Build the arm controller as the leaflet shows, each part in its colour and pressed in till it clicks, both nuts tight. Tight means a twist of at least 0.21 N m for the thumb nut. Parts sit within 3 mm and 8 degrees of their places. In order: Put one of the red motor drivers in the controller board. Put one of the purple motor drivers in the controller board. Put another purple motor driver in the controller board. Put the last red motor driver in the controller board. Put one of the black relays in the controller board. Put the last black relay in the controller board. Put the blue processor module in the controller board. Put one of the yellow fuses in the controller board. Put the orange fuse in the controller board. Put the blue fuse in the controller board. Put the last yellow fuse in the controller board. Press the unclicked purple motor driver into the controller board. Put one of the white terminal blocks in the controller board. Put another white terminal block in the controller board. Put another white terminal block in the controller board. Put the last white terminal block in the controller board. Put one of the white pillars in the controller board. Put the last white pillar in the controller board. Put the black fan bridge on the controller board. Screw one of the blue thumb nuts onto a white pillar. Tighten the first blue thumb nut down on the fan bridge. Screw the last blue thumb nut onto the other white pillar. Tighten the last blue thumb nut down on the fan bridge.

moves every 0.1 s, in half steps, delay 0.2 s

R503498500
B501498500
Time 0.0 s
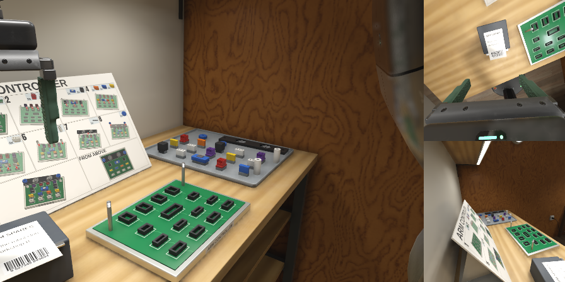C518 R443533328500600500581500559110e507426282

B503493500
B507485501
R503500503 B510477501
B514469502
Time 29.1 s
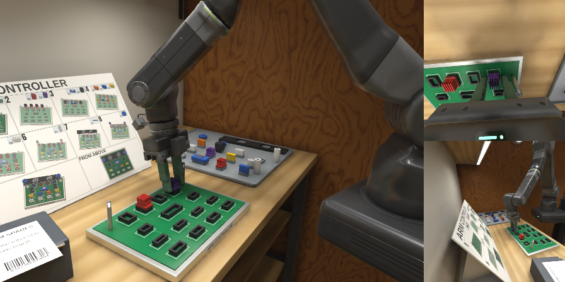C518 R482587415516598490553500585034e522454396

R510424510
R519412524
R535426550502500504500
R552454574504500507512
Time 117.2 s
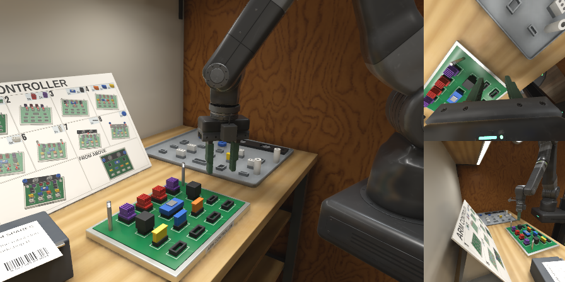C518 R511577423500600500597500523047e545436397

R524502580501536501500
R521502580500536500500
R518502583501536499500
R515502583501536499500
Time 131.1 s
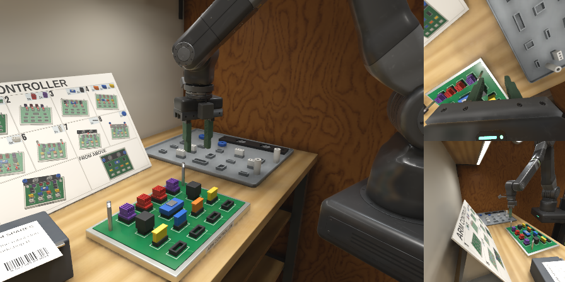C518 R497569435500600500589500545046e544438402

R517508558501536501500
R512508566501538501500
R502508574500538500500
R494508579500536500500
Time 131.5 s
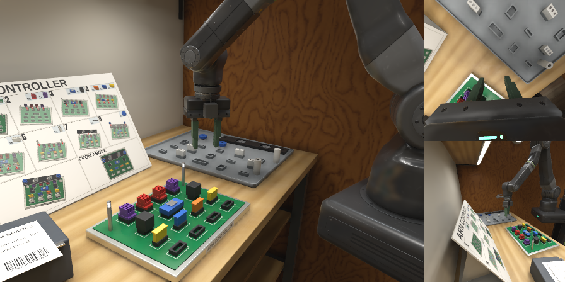C518 R501571447500600500598500519046e544440410

R485510582501536499500
R481508584501538499500
R477508586501538501500
R476508584501538501500
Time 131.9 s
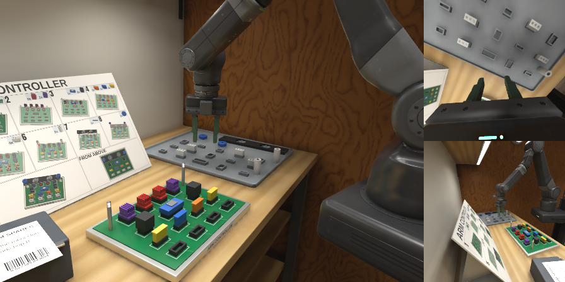C518 R499573464501600500600499491046e540446420

R477508583500536500500
R477508583500536500500
R478516578501536501500
R481524567501534501500
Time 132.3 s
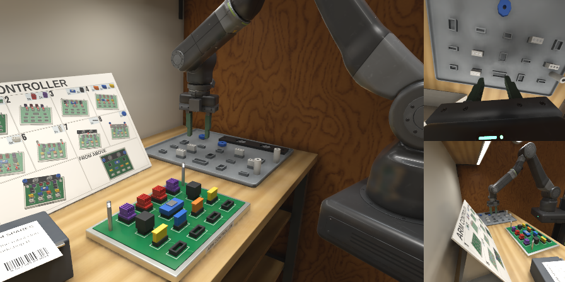C518 R492575484500600499592499461046e536455431

R490538543501520501500
R495544520
R499530504
hold
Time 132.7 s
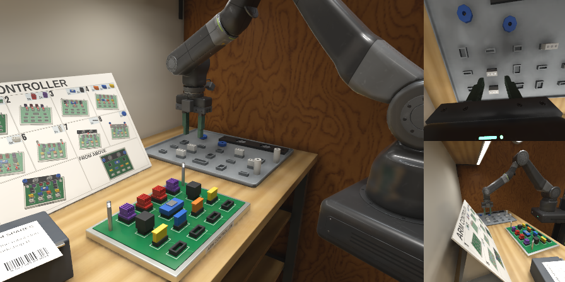C518 R490582494500600500585500447046e532464438

R501500499500500500500
hold
hold
R501512499
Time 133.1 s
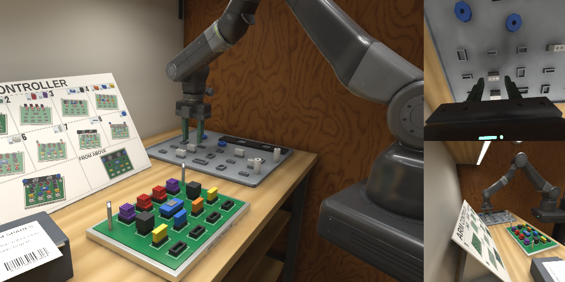C518 R489585495500600500585500447046e532465438

R500526497
R500532497
R499528499
R500516500
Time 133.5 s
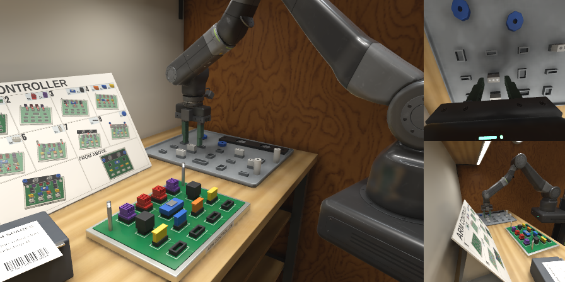C518 R489588494500600500585500447046e530468439

R501504499
hold
R501498499500500500460
R500498500500500500460
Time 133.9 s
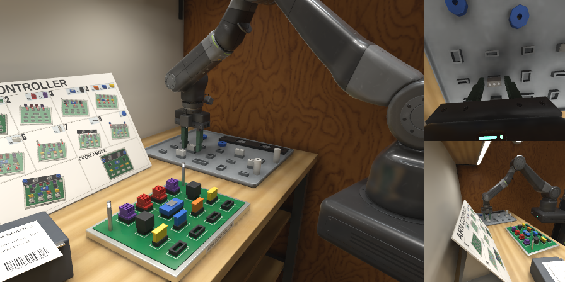C518 R489592494500600500585500447046e529469440

R501498499500500500460
hold
R501498499500500500471
hold
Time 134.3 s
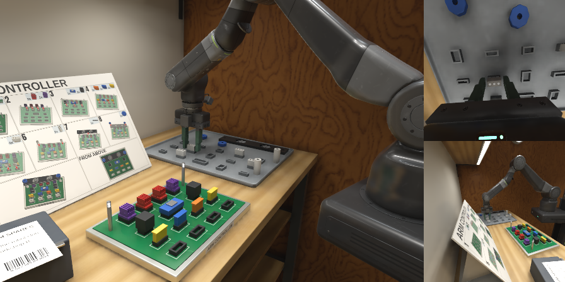C518 R489591494500600500585500447029e529469440

hold
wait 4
R503486500
R503470500
R501452499
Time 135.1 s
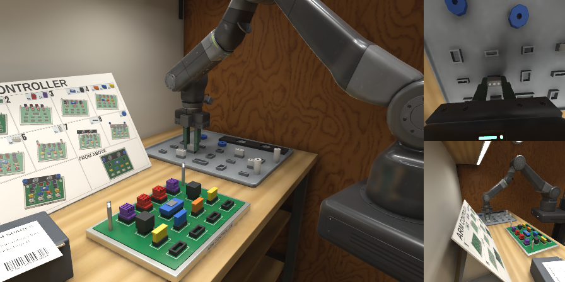C518 R489590494500600500585500447029e529469440

R501440493
R502426474500496500500
R503420456500492500500
R501434438500480500500
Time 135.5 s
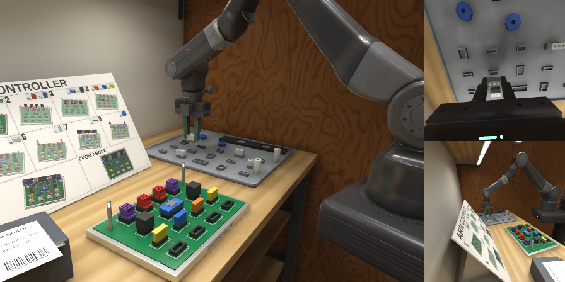C518 R489576491500600500586500449029e533461435

R502458425500470500500
R503478409500464500500
R503488398500464500500
R503494392500464500500
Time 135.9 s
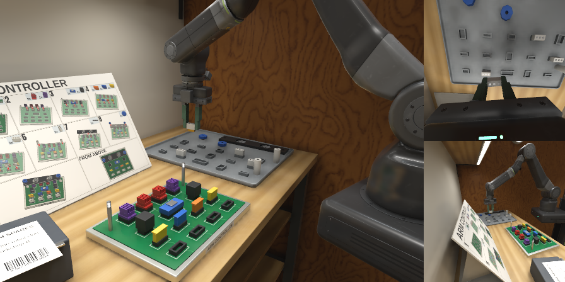C518 R489569477500600500594500466029e537450424

R503494392499462499500
R504494394499462499500
R503494392500464500500
R503494392499464501500
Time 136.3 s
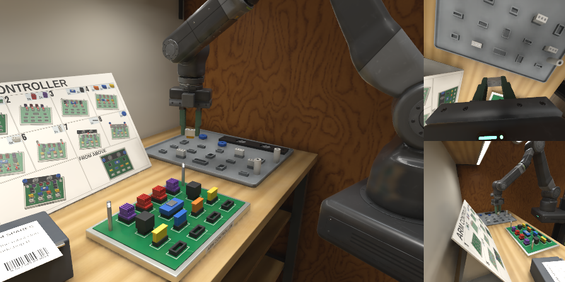C518 R489567454500600501600500493029e539443411

R503494392497464500500
R504496394499464499500
R503496392500464500500
R503494392499464501500
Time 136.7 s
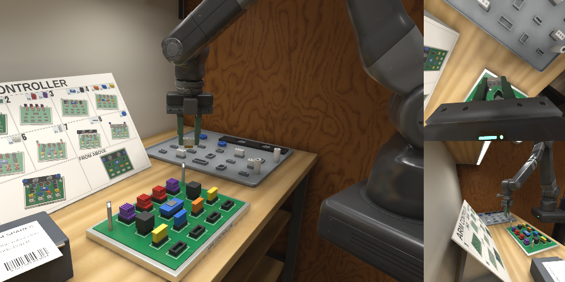C518 R490567428500600501597499523029e542438399

R503494392499464501500
R505494392500462500500
R504494394499462499500
R504494394497464500500
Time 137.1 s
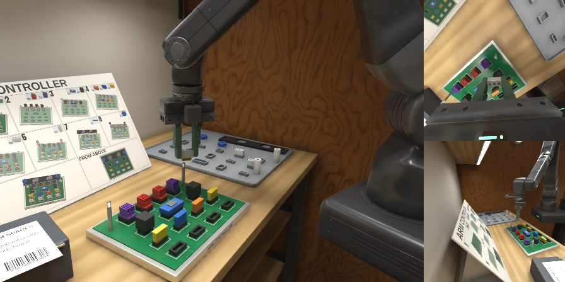C518 R490566408500600501589500545029e545435387

R503496392499464501500
R503494392500464500500
R503496395499464499500
R503506404497464500500
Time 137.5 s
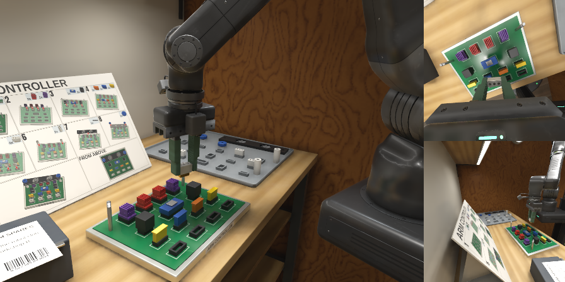C518 R490565385500600501574499568029e547434376

R503518415497464500500
R504544432500474500500
R501568449500486500500
R501572473
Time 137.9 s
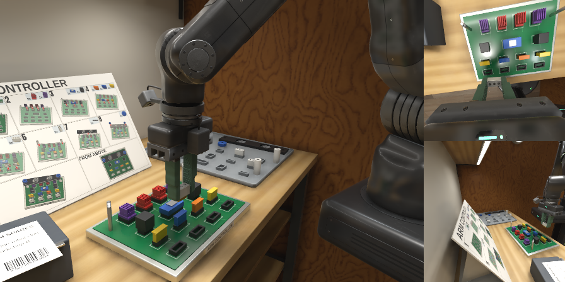C518 R490569367500600501555499583029e545436366

R501556490
R503530500499500501500
hold
hold
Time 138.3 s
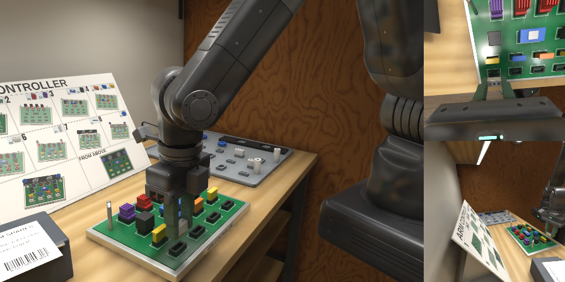C518 R490582363500600500553500585029e537443361

hold
hold
hold
R501500501
R500500503
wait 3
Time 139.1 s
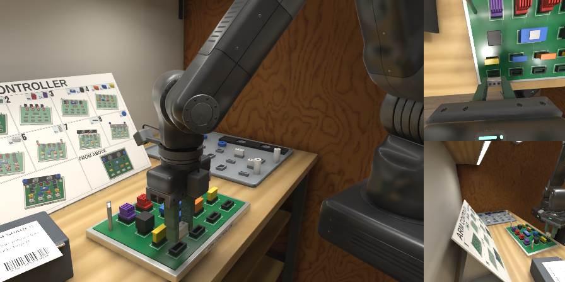C518 R490582363500600500553500585029e537443361

R500514500
R497526500
R497526500
R500520500
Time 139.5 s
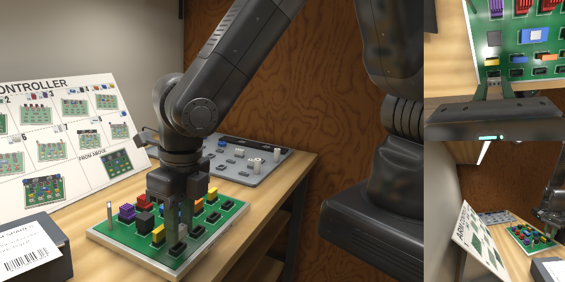C518 R490585363500600500553500585029e534445361

R501518501
R501522501
hold
hold
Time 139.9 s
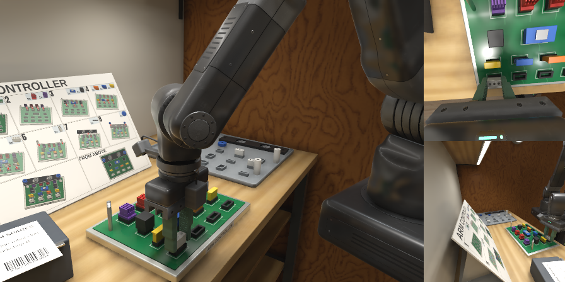C518 R490588363500600500553500585029e532447360

R501508501
R501504501
R501500501
R501496501
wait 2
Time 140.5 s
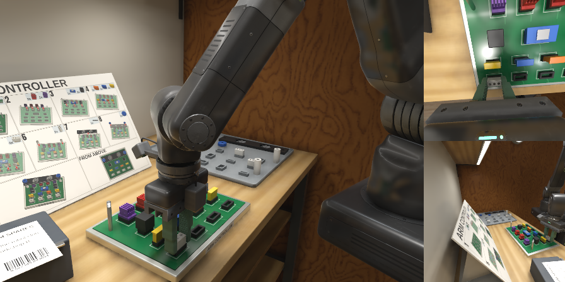C518 R490588363500600500553500585029e532447360

R501496501500500500513
hold
hold
hold
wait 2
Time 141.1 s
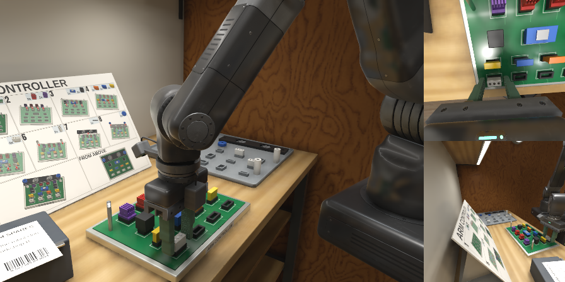C518 R490587363500600500553500585042e532446360

R503478500
R506456505
R518444522500508500500
R531448540500518500504
R547466561500528500500
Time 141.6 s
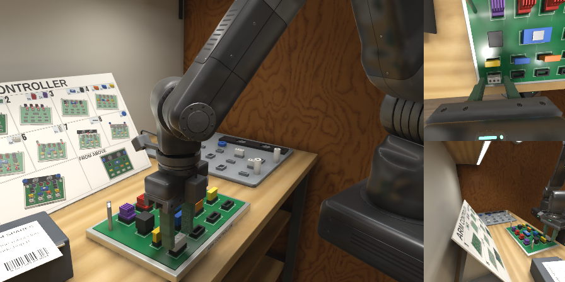C518 R490581364500600500554500584042e538441363

R560490576500534500500
R565502583500538500500
R566504584500538500500
R565502586500538500500
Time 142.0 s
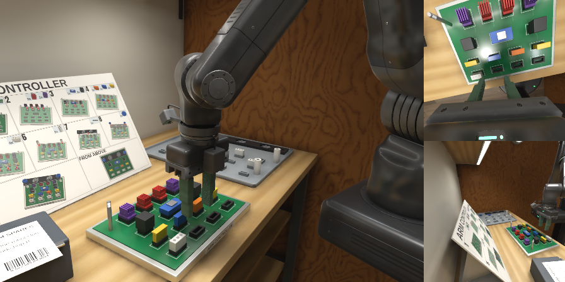C518 R501576377500600500570500571046e545435372

R562504586500538500500
R558504587501538499500
R553504589501536499500
R548502592503536500500
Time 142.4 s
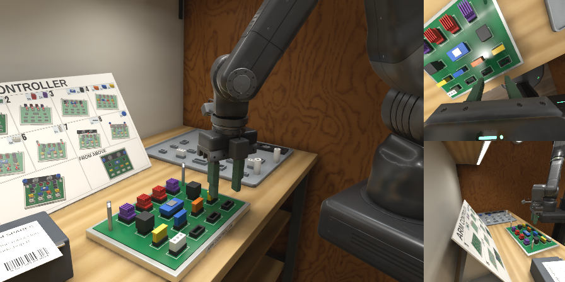C518 R514577395500600499588501548046e548433382

R544502594503536500500
R535502599501536501500
R531504607500536500500
R526504610501536499500
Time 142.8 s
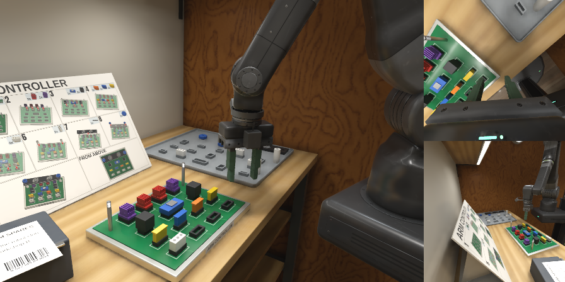C518 R524578418500600500598500520046e550433395

R519504611501536499500
R510504611503534500500
R506502613503534500500
R503502613501534499500
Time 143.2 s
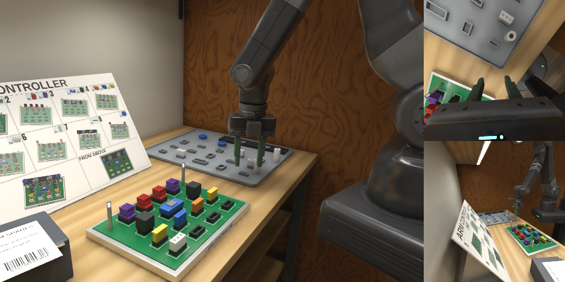C518 R528578438500600499600500496046e551436410

R500502613501534499500
R500504613503532500500
R500504613501534501500
R500502610501534501500
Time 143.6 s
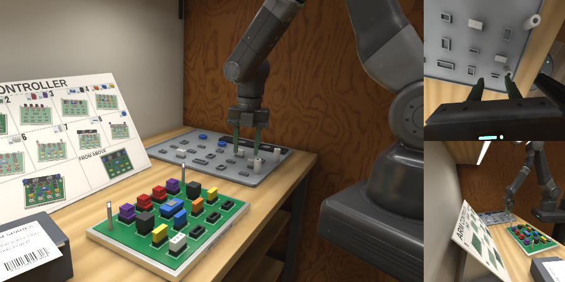C518 R529579462500600500596500471046e551441424

R502504603501532499500
R502518574501522499500
R501530540501512501500
R499524513501504501500
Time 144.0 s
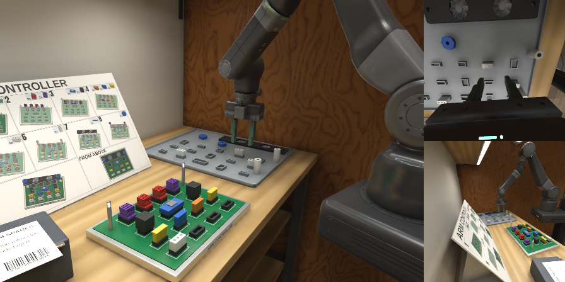C518 R529581485500600500586499450046e551448436

R501508501
hold
hold
hold
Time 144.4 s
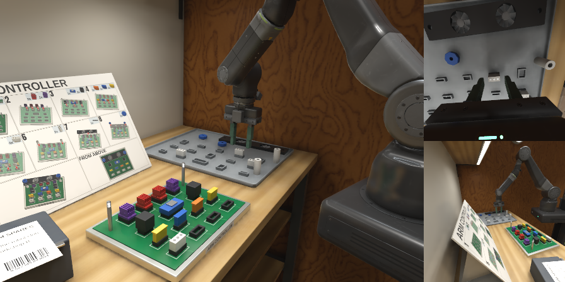C518 R529585488500600500585500447046e550450439

hold
R500498497
hold
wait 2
R500514497
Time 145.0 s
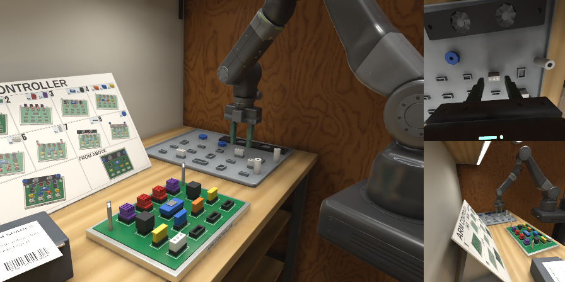C518 R529584488500600500585500447046e550450438

R498528496
R498532496
R499528499
R500516497
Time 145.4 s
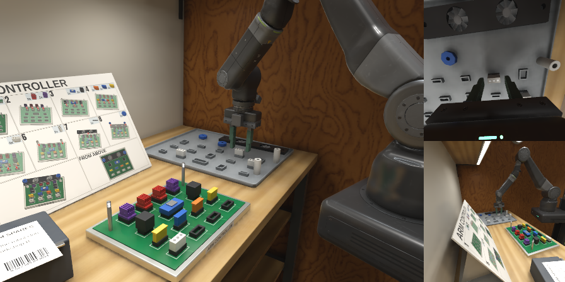C518 R529589487500600500585500447046e548453440

hold
R501500499
R501500499500500500460
R501500499500500500460
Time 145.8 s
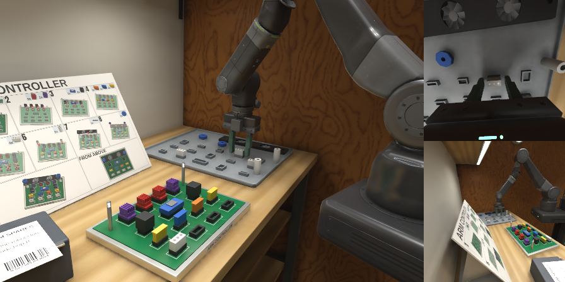C518 R528592487500600500585500447046e547454441

R501498499500500500460
hold
R500498500500500500464
hold
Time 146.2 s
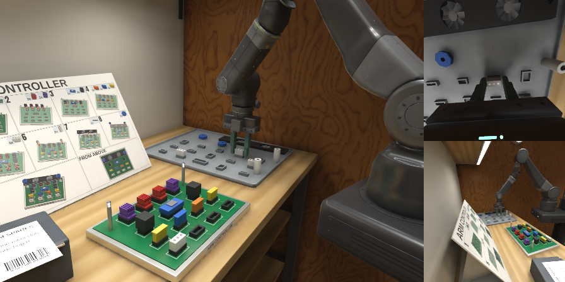C518 R528592487500600500585500447029e547454441

hold
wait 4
R501486499
R501470496
R500450489
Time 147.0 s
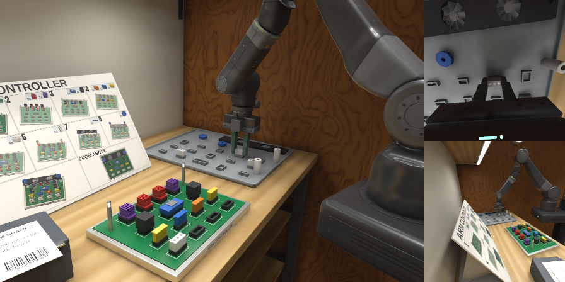C518 R528591487500600500585500447029e547454441

R495442479500498500500
R489452456500484500500
R483468434500470500500
R478482416500462500500
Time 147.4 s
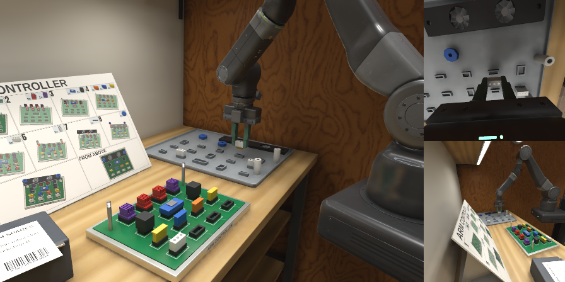C518 R527580482500600500587500451029e551446433

R476492409500462500500
R475496405500462500500
R476496403500462500500
R476494403499462501500
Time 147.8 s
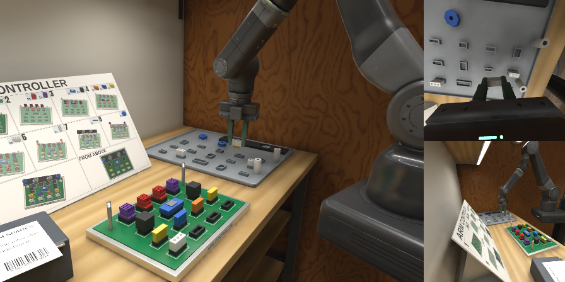C518 R523578466500600501596500473029e549441422

R476494406497462500500
R476494406499462499500
R476496403500462500500
R476494403499462501500
